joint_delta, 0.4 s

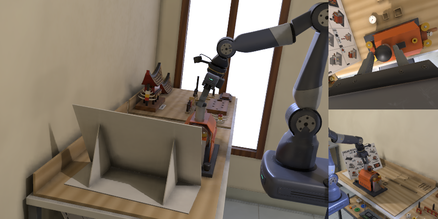R joints -1 5 104 -2 54 6, 435 3 262, 29 -2 -96, -6 -100 0, 50. Torso joints 473. Base. Camera 350 1411 634, 15 -95 -28, -98 -18 9

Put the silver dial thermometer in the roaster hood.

R496510434502574550506 B500500500
